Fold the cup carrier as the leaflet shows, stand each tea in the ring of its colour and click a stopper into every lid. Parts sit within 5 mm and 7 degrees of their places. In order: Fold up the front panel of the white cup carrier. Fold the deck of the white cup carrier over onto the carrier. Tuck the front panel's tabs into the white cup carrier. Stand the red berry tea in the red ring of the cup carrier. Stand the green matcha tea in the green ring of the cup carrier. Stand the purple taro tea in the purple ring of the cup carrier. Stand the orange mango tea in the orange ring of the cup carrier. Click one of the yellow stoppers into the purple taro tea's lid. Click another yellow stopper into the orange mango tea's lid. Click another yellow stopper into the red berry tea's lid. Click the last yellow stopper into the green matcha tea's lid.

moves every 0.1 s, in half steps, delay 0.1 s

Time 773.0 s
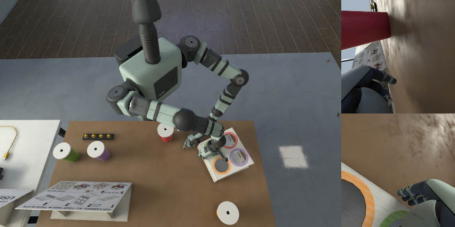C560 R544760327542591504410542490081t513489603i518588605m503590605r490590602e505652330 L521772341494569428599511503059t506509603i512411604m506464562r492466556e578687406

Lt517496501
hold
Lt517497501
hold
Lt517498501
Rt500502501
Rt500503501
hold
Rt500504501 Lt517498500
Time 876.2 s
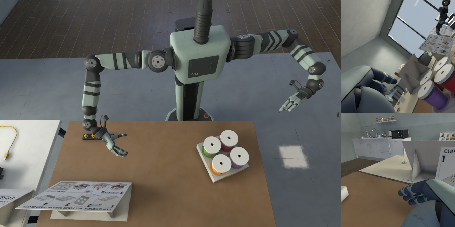C560 R432720332581558510517494402081t512488602i517589604m503591604r490591601e403655409 L634711370450578462562563547061t513511603i513411604m506464562r492466556e650674460

R421528566487488552500t500510502i500495501m500489501r500492501e510440517
R420528569486488550500t500508500i500496499m500494500r500494500
R420528569486486550500t500507500i500496498m500495500r500494500
R419530567486488550500i500495499m500495500
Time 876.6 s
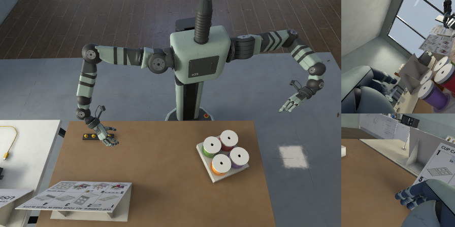C560 R412728348549587509530493405068t512499604i517579607m503580605r490581602e405644413 L634711370450578462562563547061t513511603i513411604m506464562r492466556e650674460

R418536570486488550500t500505500i500494499m500494500r500494500
R424542567486488550500t500505500m500495500r500495500
R433550559488488549500t500506500i501496500m500495500r500495500
R451560543491490536500t500505500i501495500m500495500r500495500
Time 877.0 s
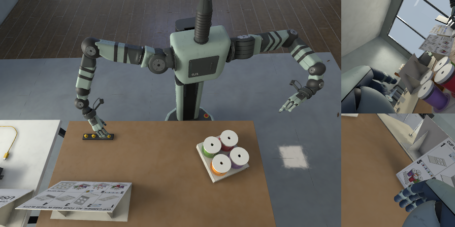C560 R397735360518598504539496408057t512504604i517573605m503574605r490575602e407638416 L634711370450578462562563547061t513511603i513411604m506464562r492466556e650674460

R468568529495494519500t500505500m500495500r500495500
R483584515498498508500t501508500i500495500m500498500
R494590506t500501500i500499500m500499500r500499500
R502562499t500503500i500498500m500499500r500499500
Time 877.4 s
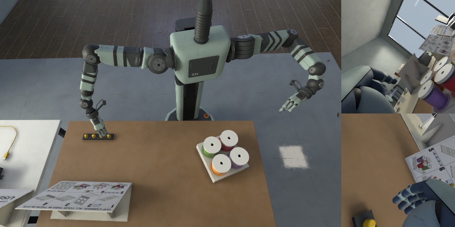C560 R388752367500600500544500410044t513512604i518567605m503569605r490569602e405645414 L634711370450578462562563547061t513511603i513411604m506464562r492466556e650674460

Rt500499500i500501500
hold
Rt500499500i500501500
hold
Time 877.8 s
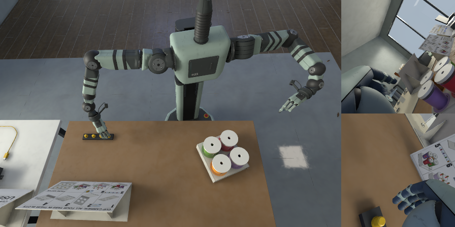C560 R388758366500600500543500410044t513512604i518568605m503568605r490569602e404652412 L634711370451578462562563547061t513511603i513411604m506464562r492466556e650674460

hold
R494524494t500503500i500496500m500496500r500497500
R492548486t500505500i500495500m500495500r500495500
R496552489i500495500m500495500
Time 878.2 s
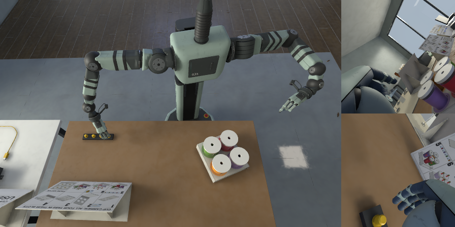C560 R388761366500600500543500410041t513512604i518566605m503566605r490567602e403654411 L634711370450578462562563547061t513511603i513411604m506464562r492466556e650674460

R497538495t500504500i500495500m500495500r500495500
R500520500t500504500i500495500m500495500r500495500
Rt500504500
Rt500502500m500499500
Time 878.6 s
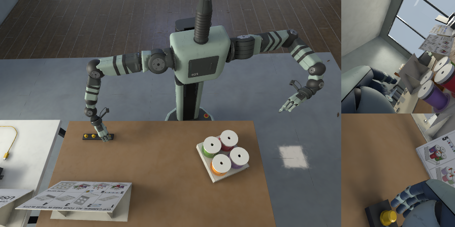C560 R387768364501600500543500410030t513517604i518560605m503560605r490561602e403662408 L634711370451578462562563547061t513511603i513411604m506464562r492466556e650674460

Rt500507499i500496499m500498499r499493500
Rt500502500i500497500m500497500r499498500
Rt500504500i500495500m500495500r500495500
Rt500503500r500495500
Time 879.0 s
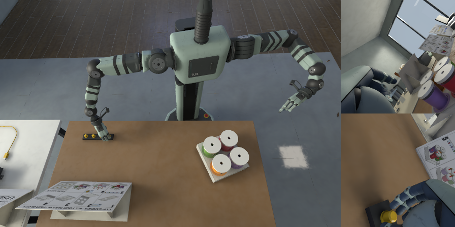C560 R387768364500600500543500410023t513522604i518557605m503558605r489556602e403662408 L634711370450578462562563547061t513511603i513411604m506464562r492466556e650674460

Ri500495500m500495500
Rt500504500i500495500m500495500r500495500
Ri500495500m500495500r500495500
Rt500503500i500495500m500495500r500495500
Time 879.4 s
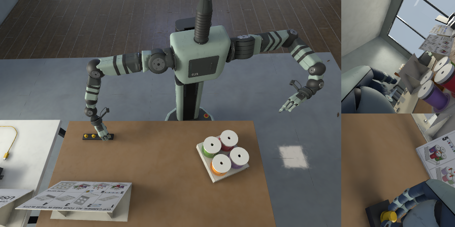C560 R387768364500600500543500410013t513525604i518551605m503551605r489551602e403662408 L634711370451578462562563547061t513511603i513411604m506464562r492466556e650674460

Rt500499500i499500500m500495500r500495500
Rm500495500r500495500
Rt500503499i500496499m500500499r500496500
R501496502t501511497i500493498m500499499
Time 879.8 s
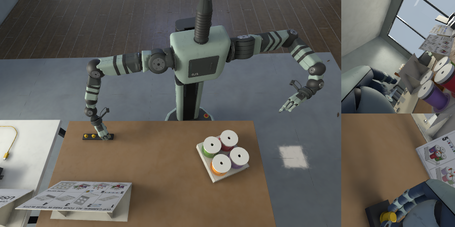C560 R387768364500600500543500410012t513524605i517550606m503547606r489545602e403662408 L634711370450578462562563547061t513511603i513411604m506464562r492466556e650674460

R501492502t501512497i500492498
R500484500t501512497m500497499
R501474502t501512497i499492497
R499458503i499491497m501496498r500499500
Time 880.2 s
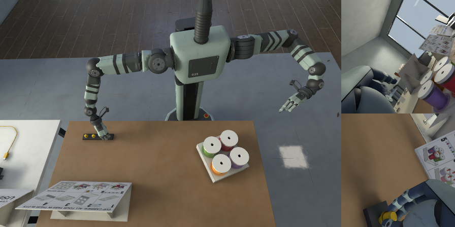C560 R387765364500600500543500410009t513527604i518549606m503548605r489543602e403661408 L634711370451578462562563547061t513511603i513411604m506464562r492466556e650674460

R499450503i499490496
R501464502t501512496m501496498e503468505
R501486502t501513496
hold
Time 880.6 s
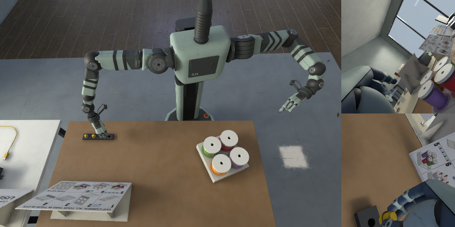C560 R387758364500600500543500410009t513527604i518549606m504548605r489542602e404653411 L634711370450578462562563547061t513511603i513411604m506464562r492466556e650674460

Rt501514496
hold
R501498502t501514495i499490496
R501476502t501515495i499489496m500495498
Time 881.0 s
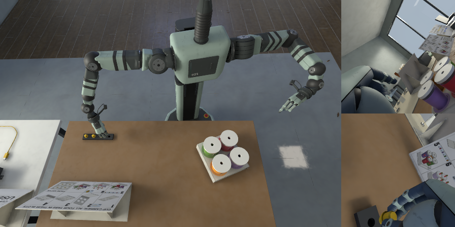C560 R387758364500600500543500410009t513527604i518549606m504548605r489542602e404653411 L634711370451578462562563547061t513511603i513411604m506464562r492466556e650674460

R503436501
R518414499
R547422493500496500500
R582444485500492500500t502516495i500488496
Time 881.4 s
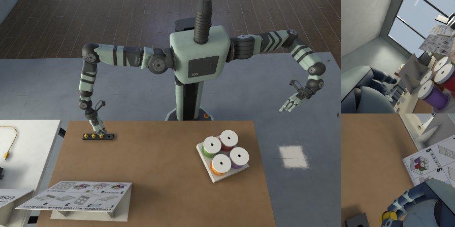C560 R388747364500600500543500410008t513527604i517549606m503547605r489542602e405644414 L634711370451578462562563547061t513511603i513411604m506464562r492466556e650674460

R614464476500490500500
R634476471500490500500
R637482471500490500500e513470487
R635484472499488498500
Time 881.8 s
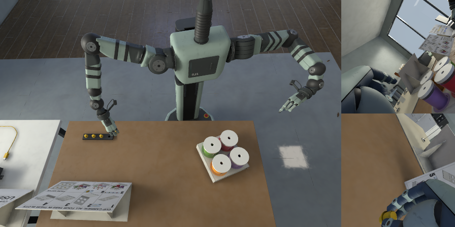C560 R410739359500600500549500413008t513528604i519549606m503548605r489542602e409632415 L634711370451578462562563547061t513511603i513411604m506464562r492466556e650674460

R635486472499488498500
R634486471500490500500
R634486471500490500500e491524470
R635486472500490500500e488540461
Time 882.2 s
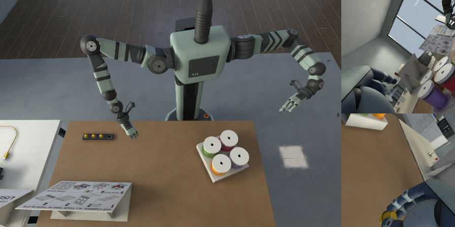C560 R439736352500600500556500417008t513528604i519549606m503548605r489542602e410632412 L634711370450578462562563547061t513511603i513411604m506464562r492466556e650674460

R635488472501490497500e477582462
R632486472501490497500e472634461
R624484470500490500500e485674444
R621486472500490500500e519682411
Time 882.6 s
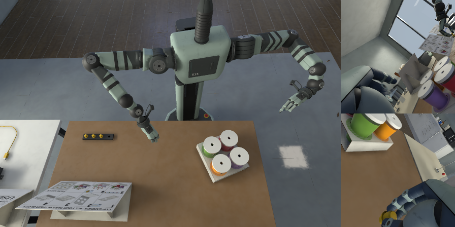C560 R470733345501600500562500422008t513528604i519549606m503548605r489542602e405649404 L634711370450578462562563547061t513511603i513411604m506464562r492466556e650674460

R627486475500488500500e557650377
R635484477499488503500e589600353
R639484475499488503500e608546349
R641482474499488503500i498487495e614504359
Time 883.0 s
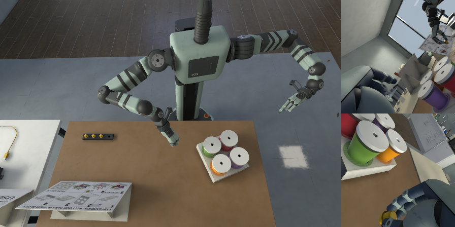C560 R493731340501600500567500426008t513528604i519549606m503548605r489542602e414679381 L634711370451578462562563547061t513511603i513411604m506464562r492466556e650674460

R634484475498488501500e615472382
R632484474498488501500e621470402
R631484473500490500500e625470420
R633484473500490500500e628474437
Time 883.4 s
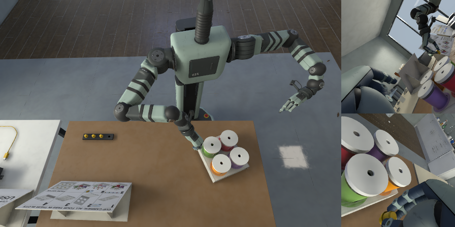C560 R525727333500600500574500432008t513528604i518549606m503548605r489542602e438677355 L634711370450578462562563547061t513511603i513411604m506464562r492466556e650674460

R635484472499490498500
R633484473499488498500
R631484473497488499500
R629486474497490499500e624490493
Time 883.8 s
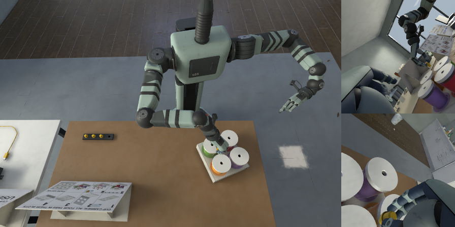C560 R554724326500600500579501438008t513528604i518549606m503548605r489542602e465672344 L635711370450578462562563547061t513511603i513411604m506464562r492466556e650674460

R621492476499490498500e620496505
R599506482501492497500
R557530489499494498500
R520540495
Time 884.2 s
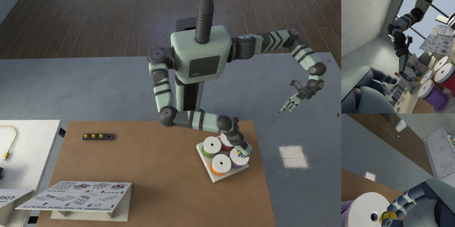C560 R576724321499600501582501443008t513528604i518549606m503548605r489542602e489670344 L635712370450578462562563547061t513511603i513411604m506464562r492466556e650674460

R501526497
hold
R497500502
hold
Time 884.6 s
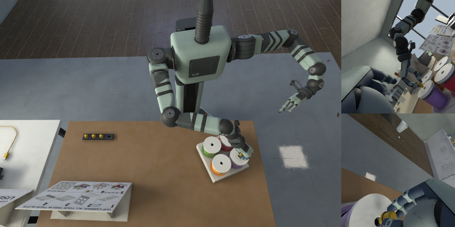C560 R579729320500600500583500444008t513528604i518549606m503548605r489542602e492672345 L634711370450578462562563547061t513511603i513411604m506464562r492466556e650674460

hold
hold
hold
R494498501
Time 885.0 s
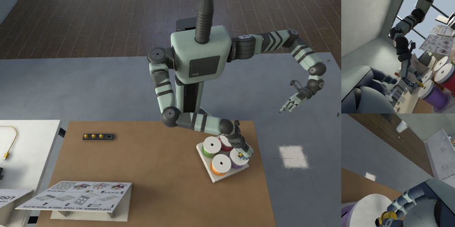C560 R579730320500600500583500444008t513528604i518549606m503548605r489542602e491672345 L635711370450578462562563547061t513511603i513411604m506464562r492466556e650674460

hold
hold
hold
R501504502
R501510502
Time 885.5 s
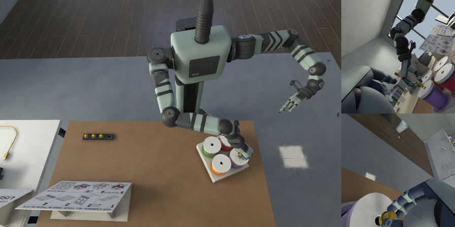C560 R578730320500600500583500444008t513528604i518549606m503548605r489542602e491672345 L634711370450578462562563547061t513511603i513411604m506464562r492466556e650674460

R501518502
R498522501
R497520502
R497516502
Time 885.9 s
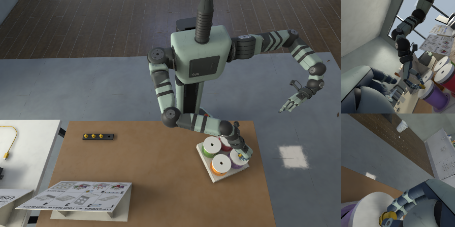C560 R579733320500600500583500444008t513528604i518549606m503547605r489542602e492674345 L634711370450578462562563547061t513511603i513411604m506464562r492466556e650674460

R498514501
R497516502
hold
hold
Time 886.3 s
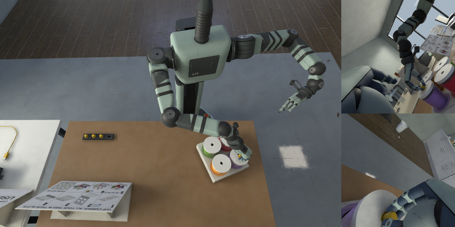C560 R579735320501600500583499444008t513527605i518548606m503547605r489542602e492675345 L634711370450578461562563547061t513511603i513411604m506464562r492466556e650674460

R498508501
R497500502
R498494504
R498490504
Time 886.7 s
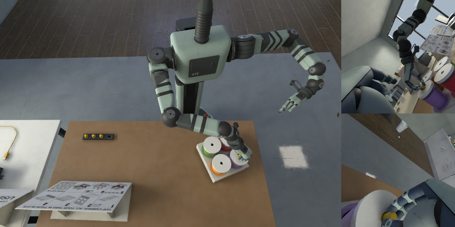C560 R579734320500600500583500444008t513527605i518548606m503547605r489542602e492674345 L634711370450578462562563547061t513511603i513411604m506464562r492466556e650674460

Re503502501
hold
R497492502
hold
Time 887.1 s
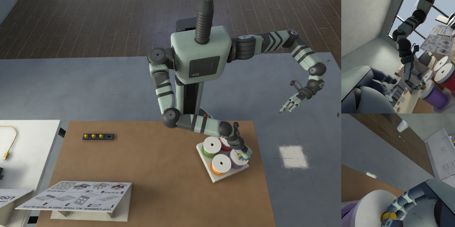C560 R579734320500600500583500444008t513527605i518548606m503547605r489542602e492675345 L635711370450578462562563547061t513511603i513411604m506464562r492466556e650674460

hold
hold
hold
hold
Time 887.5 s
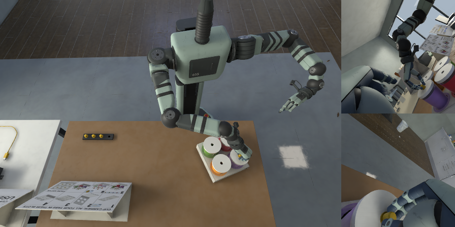C560 R579734320500600500583500444008t513527605i518548606m503547605r489542602e491675345 L634711370450578462562563547061t513511603i513411604m506464562r492466556e650674461

R498498504
R498502504t502515495i499489496
R498504501t501505499i500496499m500499500
Rt500499500i500501500m500501500
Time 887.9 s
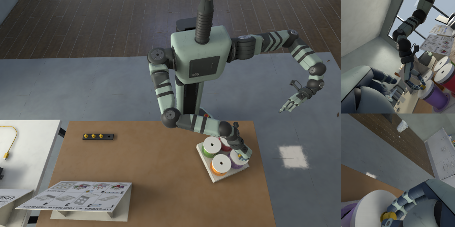C560 R579734320500600500583500444008t513527605i518548606m503547605r489542602e491675345 L634711370450578462562563547061t513511603i513411604m506464562r492466556e650674460

Rr500501500
R498498504t500499500i500501500m500501500r500502500
R498482504i500501500m500502500
R495464503t500498500i500504500m500504500r500504500
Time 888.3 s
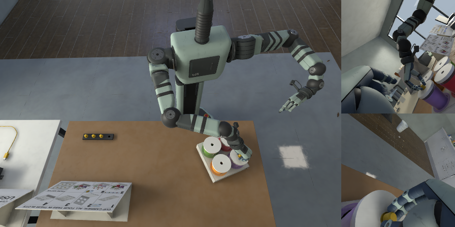C560 R579734320500600500583500444012t513525605i518549606m503549605r489543602e492675345 L634711370450578462562563547061t513511603i513411604m506464562r492466556e650674460

R483452506500502500500t500494499i500508499m500509499r500507500
R460454510500504500500t500492500i500510500m500510500r500512500
R415470518500508500500t500490500i500511500m500511500r500514500e426496489
R374492527500510500500t500490500i500511500m500511500r500516500e389518494
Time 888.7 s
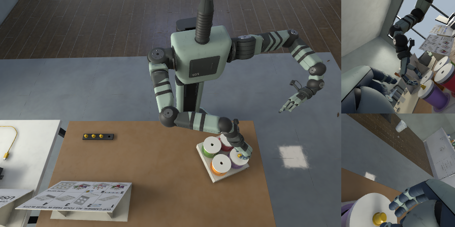C560 R576726321500600500582500443024t513520604i518556605m503556605r489550602e488670344 L635711370450578462562563547061t513511603i513411604m506464562r492466556e650674460

R357506530500510500500r500510500
R360508531500510500500t500496500r500509500
R365510532503510501500t500499500e379506524
R368510533503508501500e377508537
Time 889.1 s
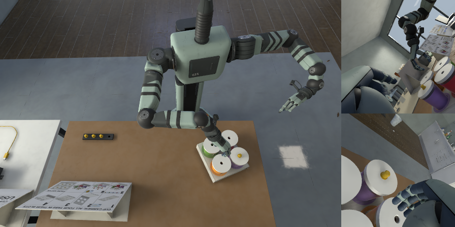C560 R549725327501600499578499437043t513511605i518567605m503567605r489565602e463673345 L634711370450578462562563547061t513511603i513411604m506464562r492466556e650674460

R367510531501508502500e378508550
R364510530501510502500e373504565
R364508530500510500500
R364510530502510499500
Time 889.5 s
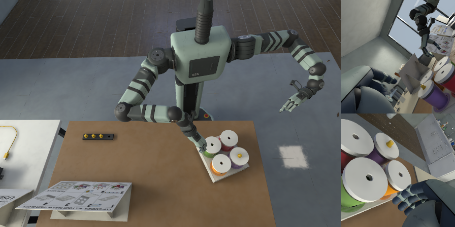C560 R525727333500600499574500433044t513511605i518567605m503567605r489568602e437674356 L635711370450578462562563547061t513511603i513411604m506464562r492466556e650674460

R367510531502510499500
R366510529500510500500
R367508527500510500500
R365508528500510500500
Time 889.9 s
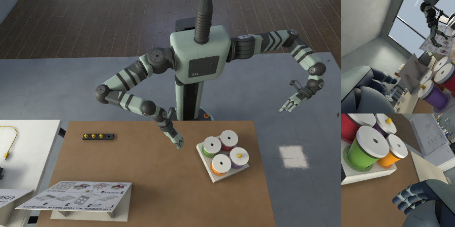C560 R494730340500600500568500427044t513511605i518567605m503567605r489568602e413670380 L634711370450578462562563547061t513511603i513411604m506464562r492466556e650674460

R366508529502510499500
R366510534500510500500
R365510532500510500500e490442623
R367510531500510500500
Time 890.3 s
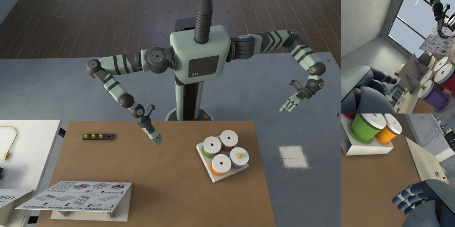C560 R466731346500600500563500422044t513511605i518567605m503567605r489568602e403660410 L634711370450578462562563547061t513511603i513411604m506464562r492466556e650674460

R366508529500510500500
R368508528500510500500
R366510529500510500500
R367510531500510500500
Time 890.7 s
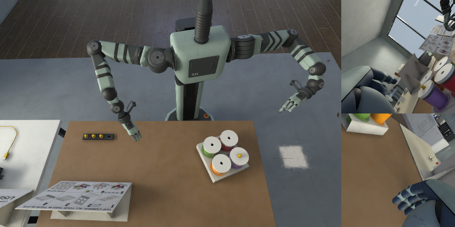C560 R442733352500600500558500419044t513511605i518567605m503567605r489568602e405650429 L634711370450578462562563547061t513511603i513411604m506464562r492466556e650674460

R367510531500510500500
R367510531500510500500
R369508530500510500500
R369510530500510500500
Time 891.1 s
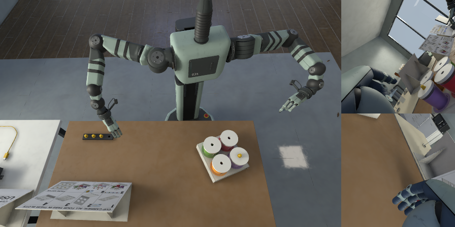C560 R410735359500600500552499414044t513511605i518567605m503567605r489568602e406648435 L634711370450578462562563547061t513511603i513411604m506464562r492466556e650674460

R372518528501510502500
R380528526501510502500
R407542521501508502500
R440558513
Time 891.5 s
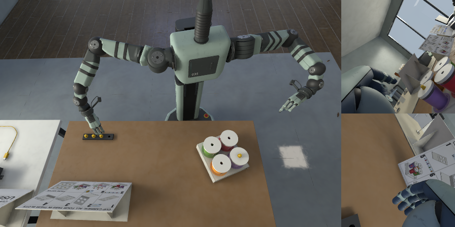C560 R384739365500600500546500411044t513511605i518567605m503567605r489568602e405651431 L634711370450578462562563547061t513511603i513411604m506464562r492466556e650674460

R469580507500502500500
R489590502
R500562500
hold
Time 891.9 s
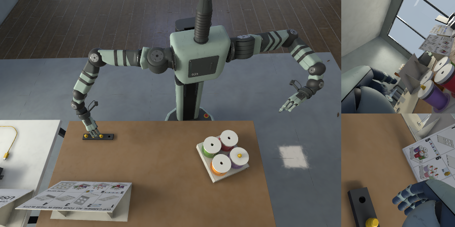C560 R375755367501600500544500410044t513511605i518567605m503567605r489568602e403662423 L634711370451578462562563547061t513511603i513411604m506464562r492466556e650674460

R500502504
hold
hold
hold
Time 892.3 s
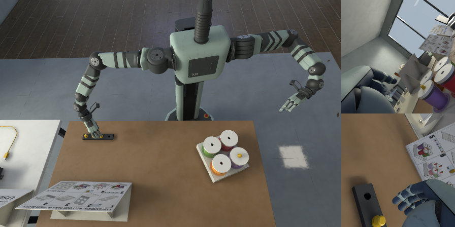C560 R375758367500600500544500410044t513511605i518567605m503567605r489568602e403663422 L634711370451578462562563547061t513511603i513411604m506464562r492466556e650674460

hold
R503500501
hold
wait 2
R496524493t500504500i500496500m501497500r500496500
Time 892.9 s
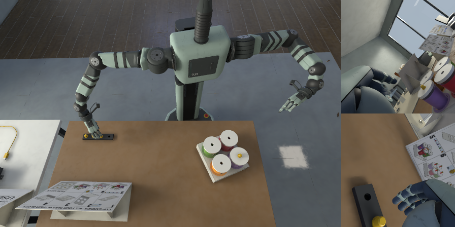C560 R376758367500600500544500410044t513511605i518567605m503567605r489568602e403663422 L634711370451578462562563547061t513511603i513411604m506464562r492466556e650674460

R493546485t500506500i500495500m501495500r500495500
R495548484i500495500r500495500
R497536495t500505500i500495500m500495500r500495500
R498520501t500504500i500496500m500495500r500495500
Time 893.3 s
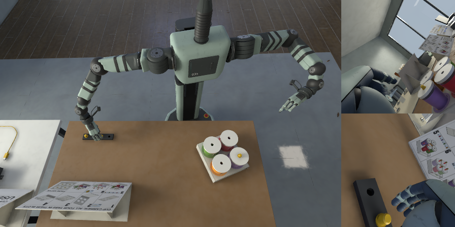C560 R375765365501600500543500410035t513515605i518563605m504563605r489564602e403669417 L634711370451578462562563547061t513511603i513411604m506464562r492466556e650674460

Rm500499500
Rt500509498i500495499m500498499
Rt500502500i500497500m500498500r500498500
Rt500504500i500495500m500496500r500495500
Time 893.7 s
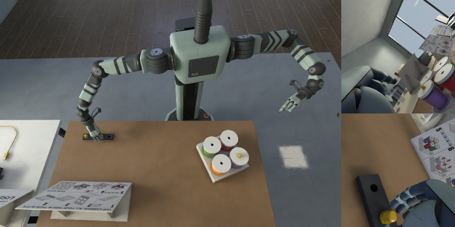C560 R375768365501600500543500410027t513520604i518558605m504560605r489559602e403671415 L634711370451578462562563547061t513511603i513411604m506464562r492466556e650674460

Rt500502501m500496501r500495500
Rt500504500i500495500m500496500r500495500
R501498502t500504500i500495500m500495500r500495500
Rt500505500i500495500m500495500r500495500
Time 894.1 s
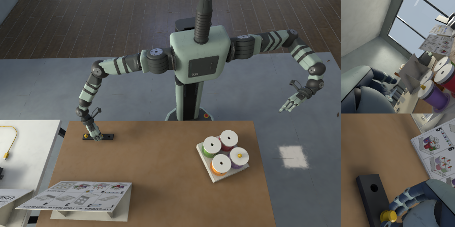C560 R375768365501600500543500410018t513524605i518553605m504556605r489554602e403671415 L634711370451578462562563547061t513511603i513411604m506464562r492466556e650674460

Ri500494500m500495500r500495500
Rt500499500i500499500m500495500r500495500
Ri500500499m500495500r500495500
R501500502m500495500r500494500
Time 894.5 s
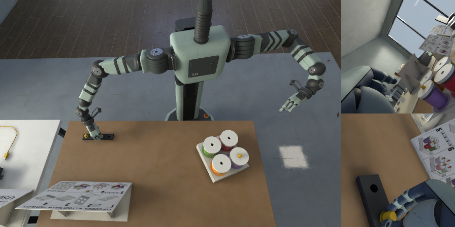C560 R375768365501600500543500410012t513526605i518550606m504550605r489549602e403671416 L634711370451578462562563547061t513511603i513411604m506464562r492466556e650674460

Rt500503500i500498500m500499500r500496500
R501496502t501510498i499494499m500499499
R501490502t501513496i499493498
R499484503t501511497
